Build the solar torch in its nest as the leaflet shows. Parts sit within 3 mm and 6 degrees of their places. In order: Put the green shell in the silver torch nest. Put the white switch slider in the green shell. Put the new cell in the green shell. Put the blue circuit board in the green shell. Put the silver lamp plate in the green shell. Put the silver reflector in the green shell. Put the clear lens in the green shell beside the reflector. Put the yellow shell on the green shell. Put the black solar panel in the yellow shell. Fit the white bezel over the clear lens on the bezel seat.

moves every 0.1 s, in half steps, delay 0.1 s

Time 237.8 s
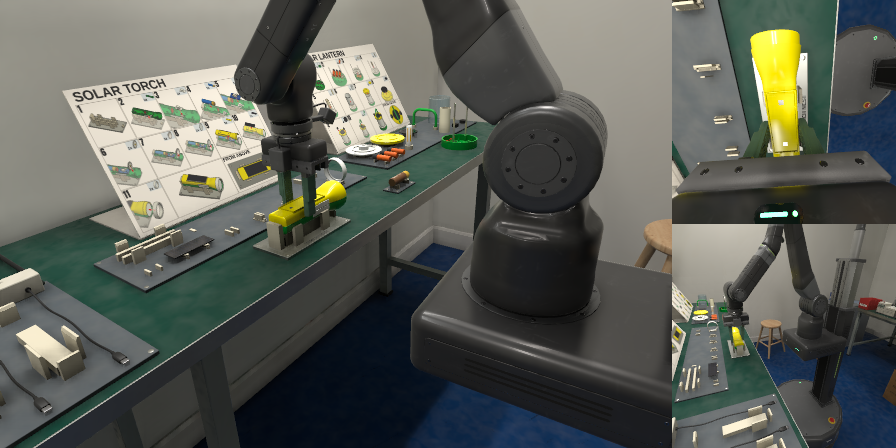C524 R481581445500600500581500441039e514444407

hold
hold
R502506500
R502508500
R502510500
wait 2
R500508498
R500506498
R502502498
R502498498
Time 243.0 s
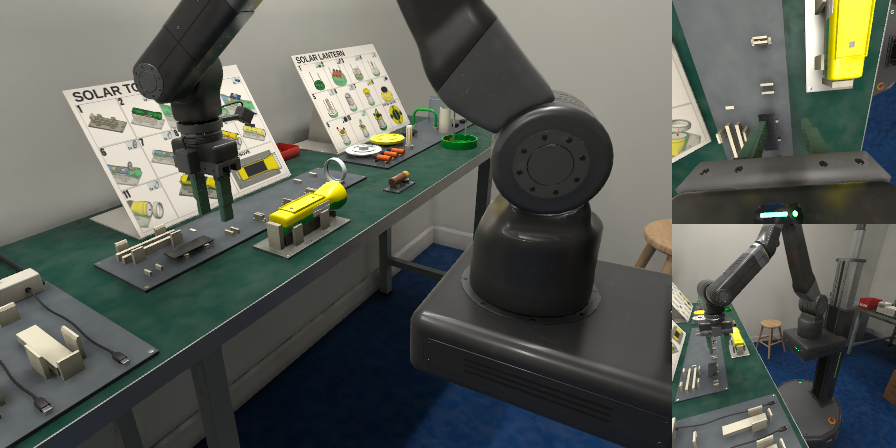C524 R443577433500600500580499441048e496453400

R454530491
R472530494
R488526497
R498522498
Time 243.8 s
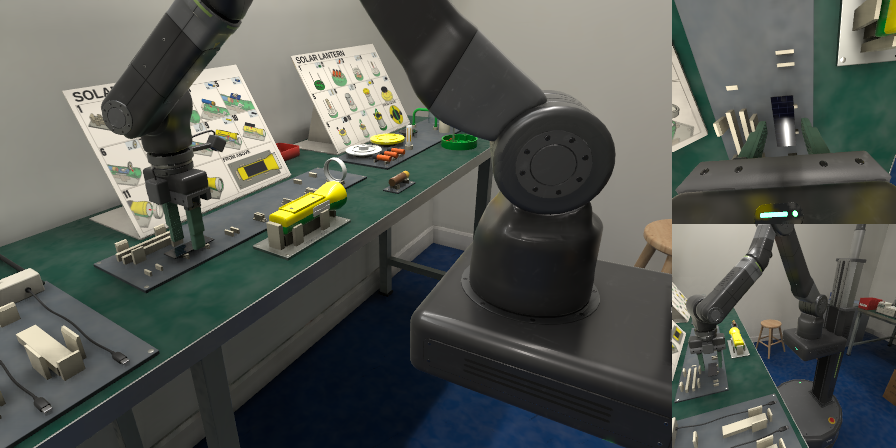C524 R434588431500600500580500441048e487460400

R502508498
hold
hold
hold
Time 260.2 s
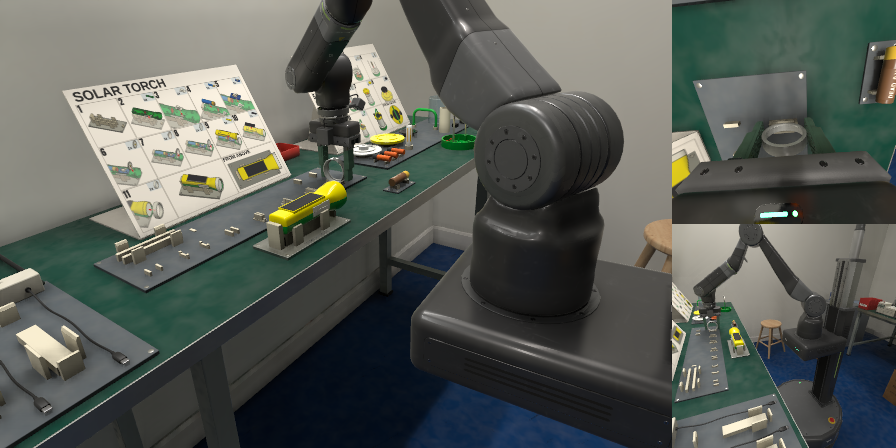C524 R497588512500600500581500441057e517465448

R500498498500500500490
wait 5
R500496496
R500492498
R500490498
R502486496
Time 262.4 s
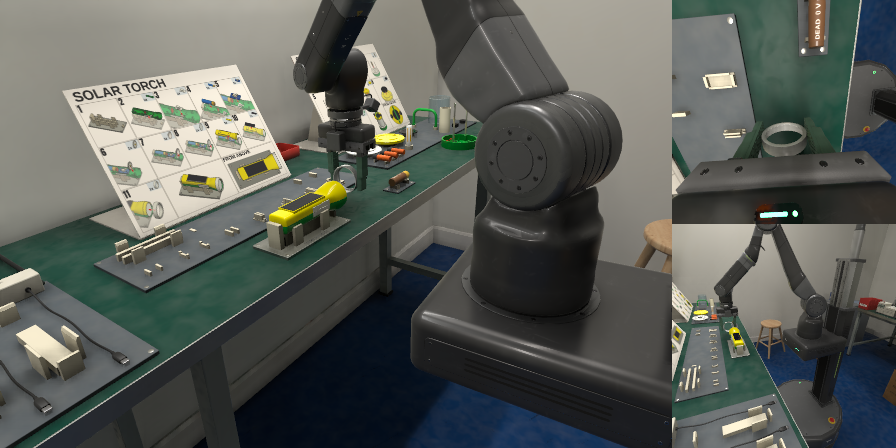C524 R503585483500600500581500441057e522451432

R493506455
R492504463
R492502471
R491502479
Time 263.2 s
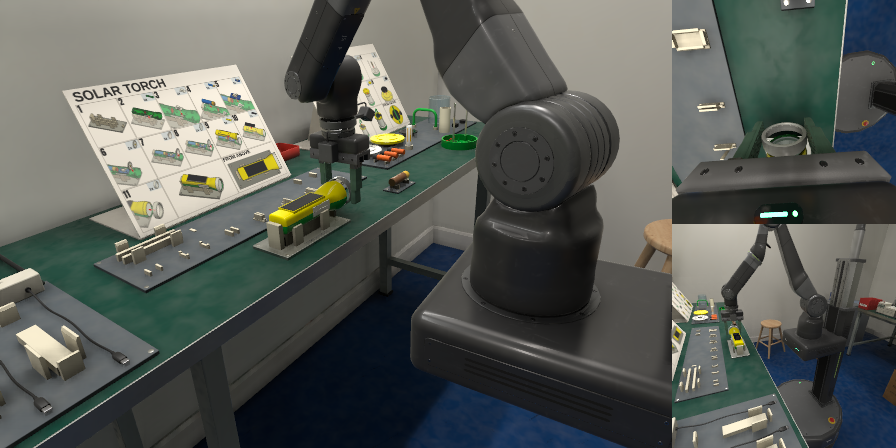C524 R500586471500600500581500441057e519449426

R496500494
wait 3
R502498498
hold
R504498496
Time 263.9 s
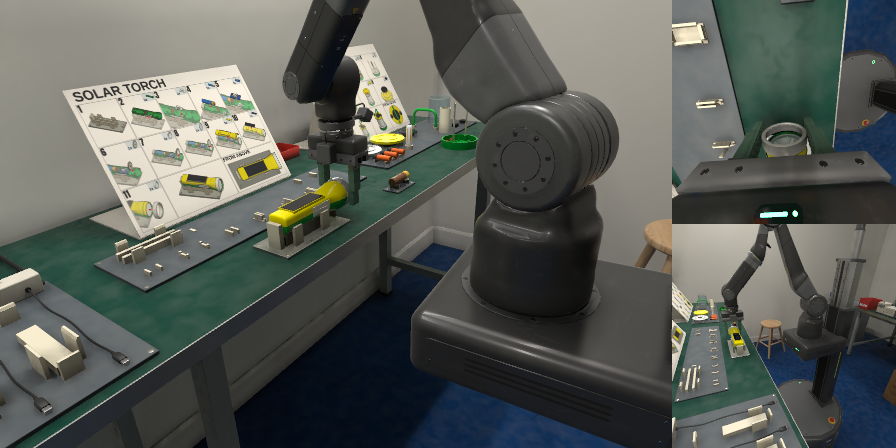C524 R499586470500600500581500441057e519449425

hold
R502500496
R500500496
R498500496
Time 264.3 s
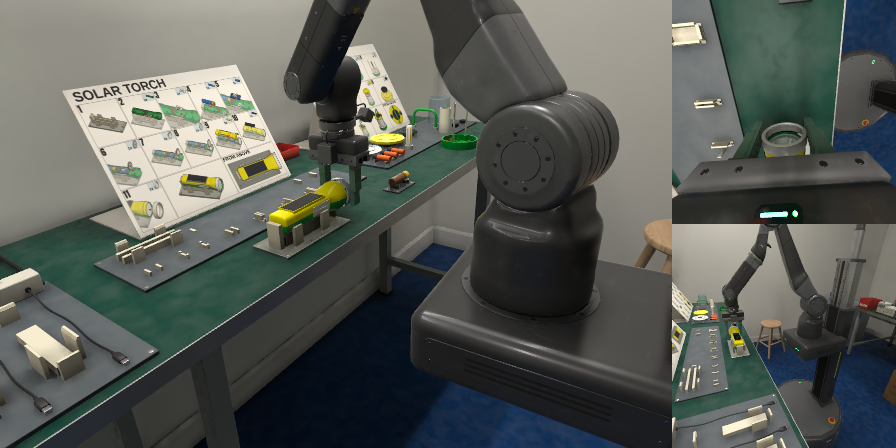C524 R499586469500600500581500441057e519449425

hold
R498498496
hold
R498498496
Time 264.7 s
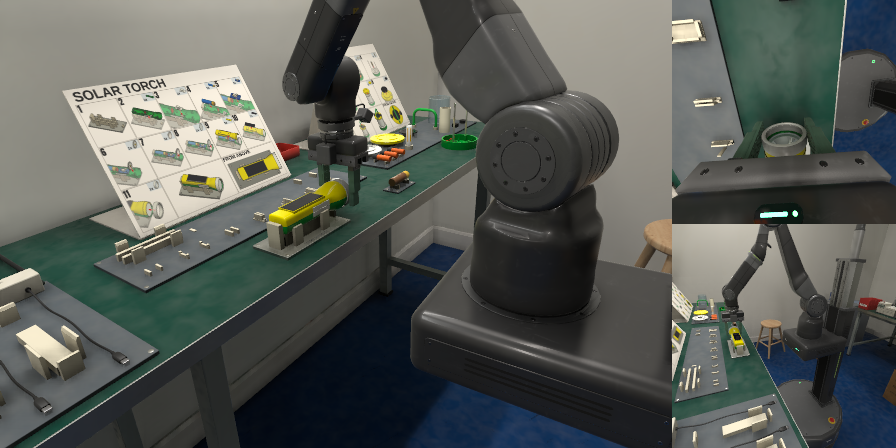C524 R499586469500600500581500441057e518449425

R498498496
hold
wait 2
R500498496
R500498494
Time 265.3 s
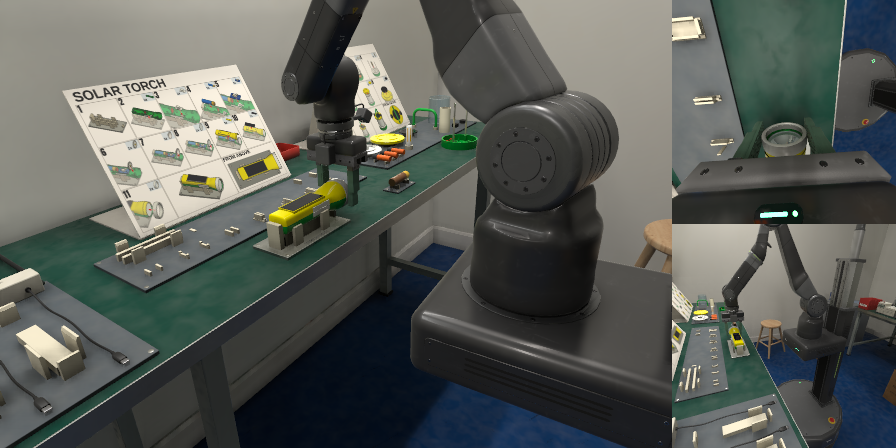C524 R499586469500600500581500441057e518448425

R500498494
R498500494
hold
R500498496
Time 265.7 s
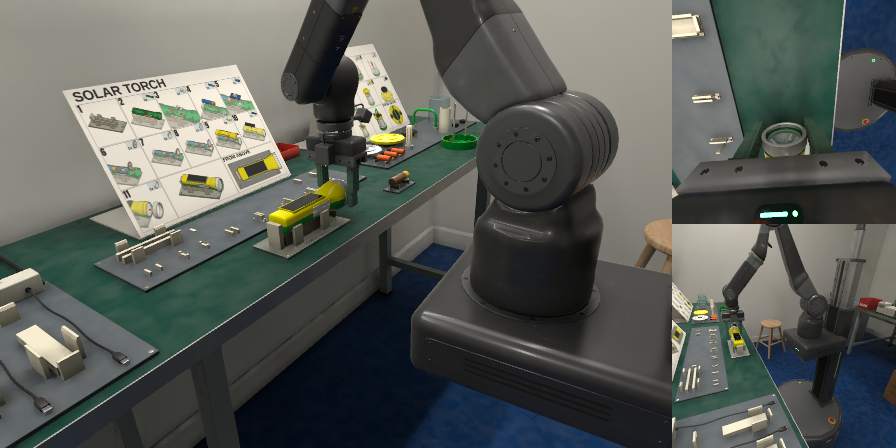C524 R498586468500600500581500441057e518448424

R500498496
R500498496
R500498496
R498500496
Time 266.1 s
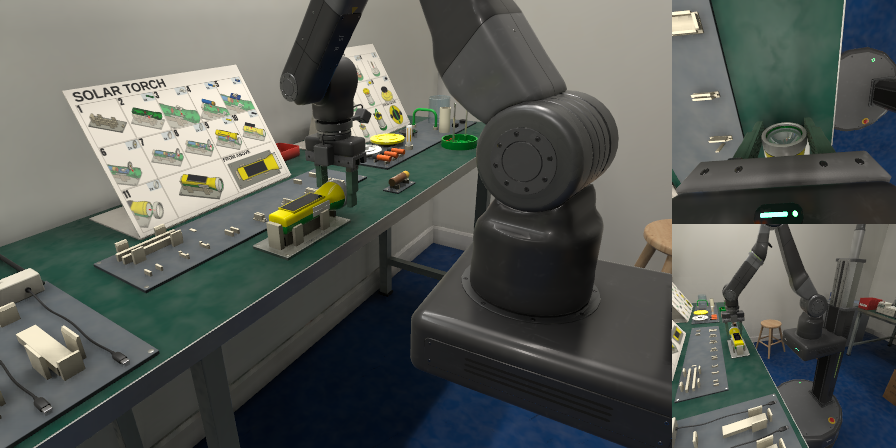C524 R498586467500600500581500441057e518448424

R498500494
R498500494
hold
R498500494
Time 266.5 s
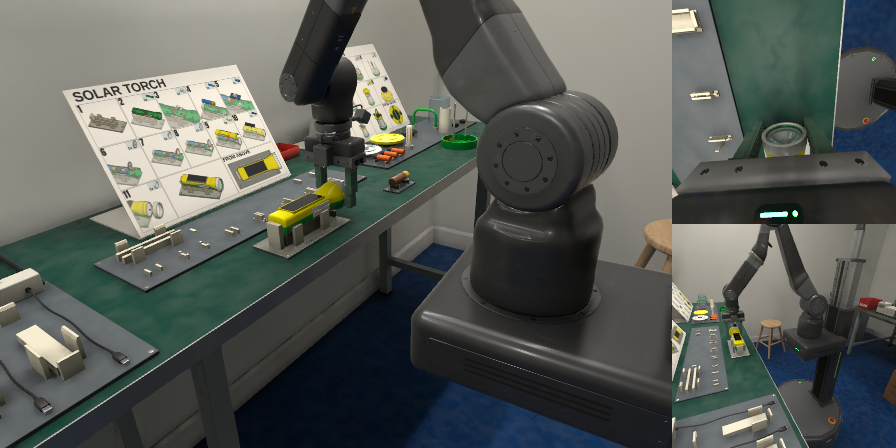C524 R498586467500600500581500441057e518448423

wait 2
R500500494
R502500496
R502500498
R502500500
R504500500
hold
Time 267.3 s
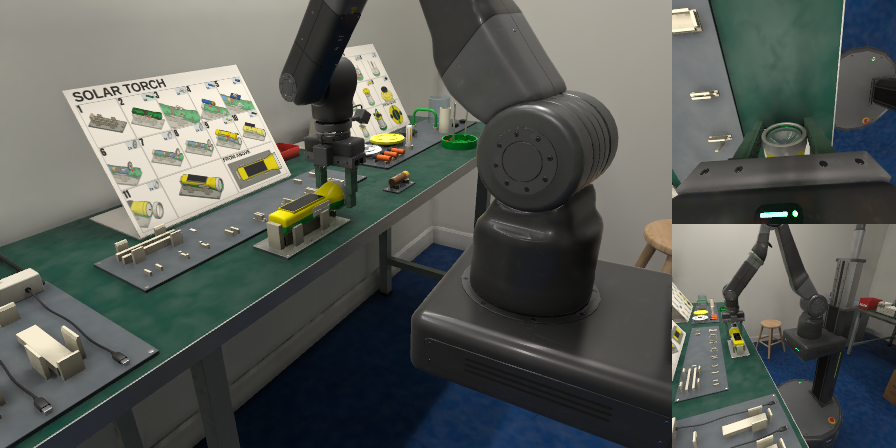C524 R498586467500600500581500441057e518448424

hold
hold
R502500500502500500523
hold
R502500498
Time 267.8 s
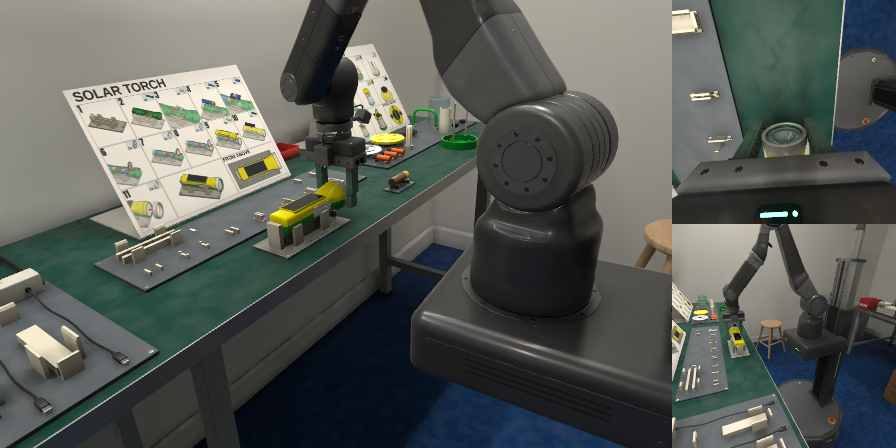C524 R498586467500600500581500441057e518448424

R502500498500500500500
hold
hold
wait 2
R502494502500500500530
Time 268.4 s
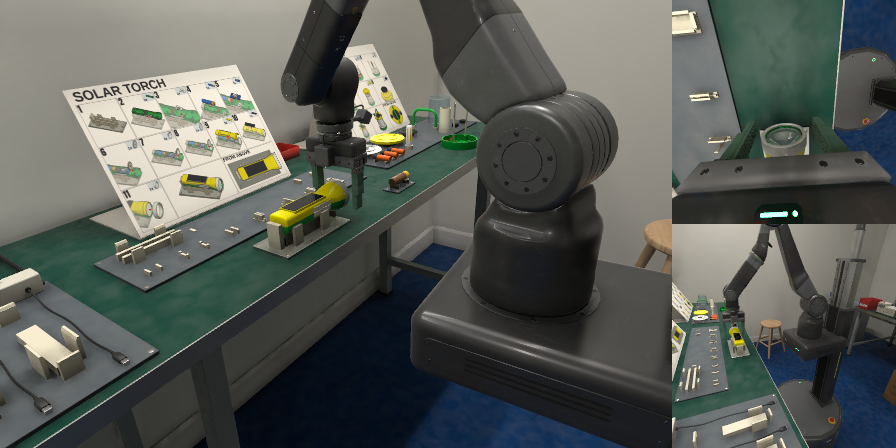C524 R498587467500600500581500441080e518448424

R506488506
R508484506
R510478507
R510470509
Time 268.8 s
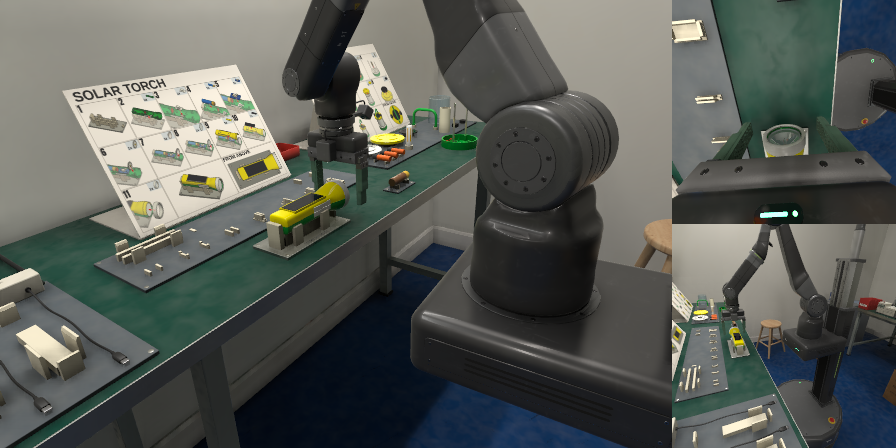C524 R499584468500600500581500441103e519447423

R511460511
R511446517
R511436519
R513432519
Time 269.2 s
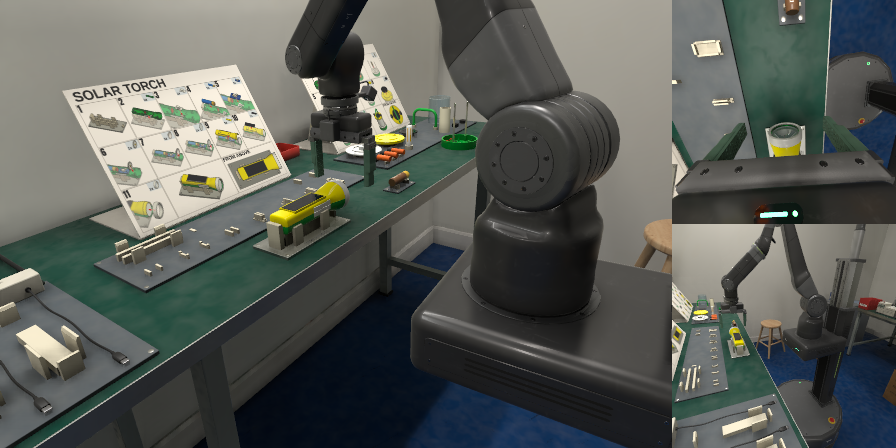C524 R502572472500600500581500441110e527442419

R513430519
R511430517
R509436513
R508462506
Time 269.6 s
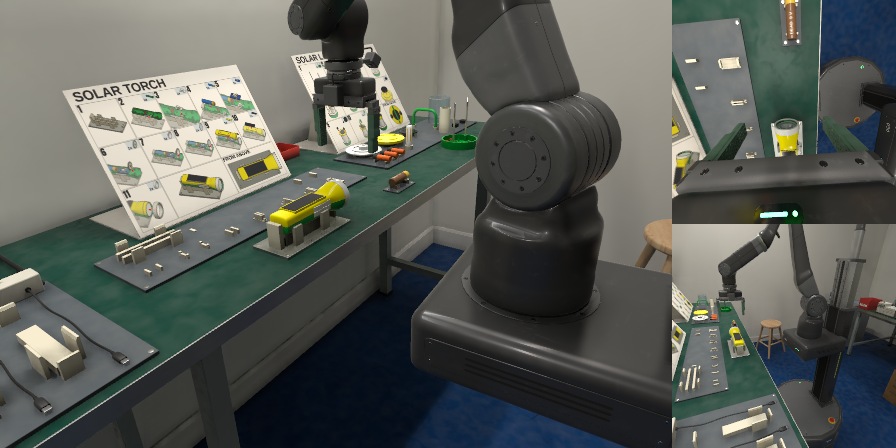C524 R504558476500600500581500441110e534438413

R504488500
hold
hold
R500498498
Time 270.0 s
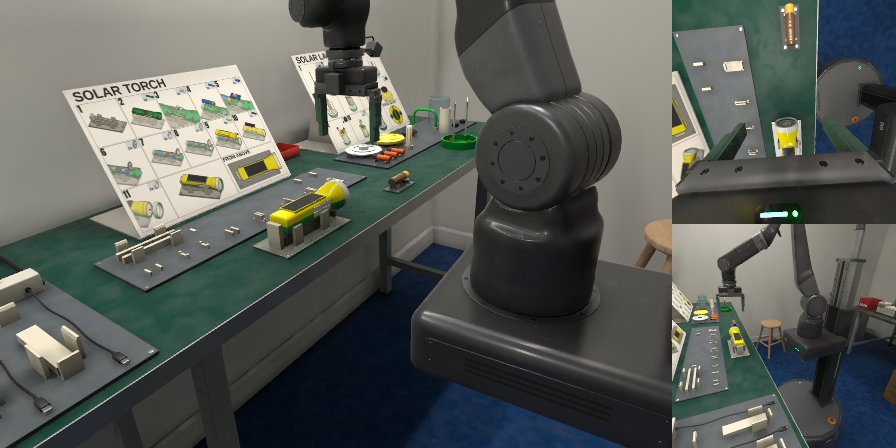C524 R504556476500600500581500441110e535438412

hold
hold
hold
hold
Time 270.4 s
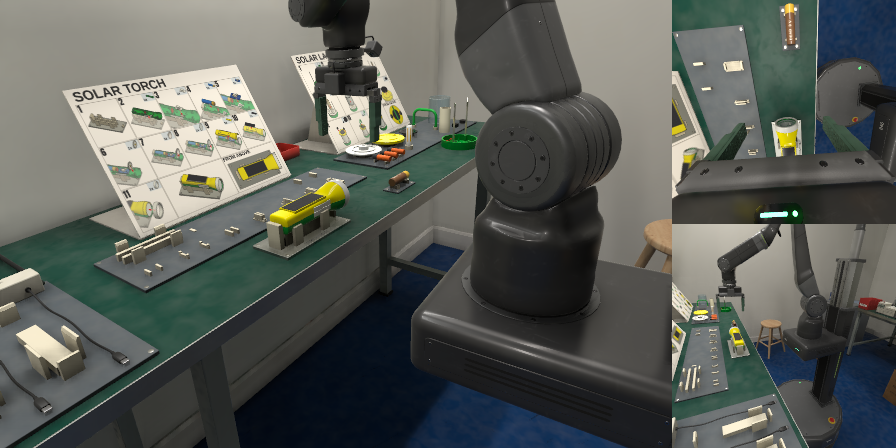C524 R504556476500600500581500441110e535438412

hold
hold
hold
hold
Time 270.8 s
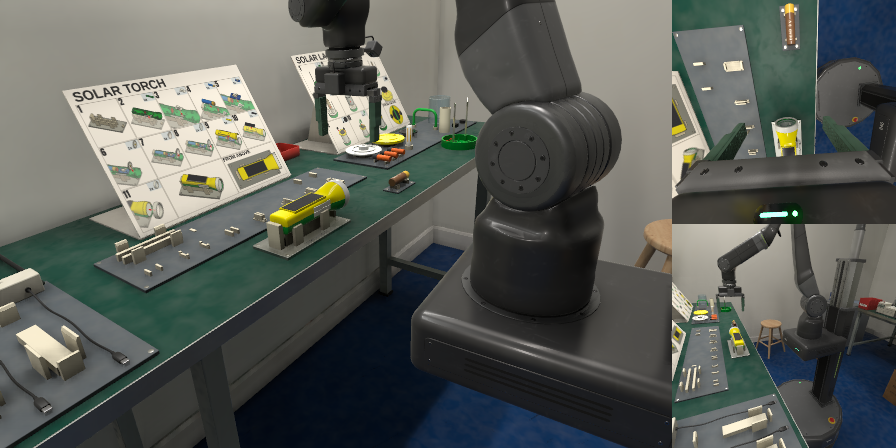C524 R504556476500600500581500441110e535438412

done
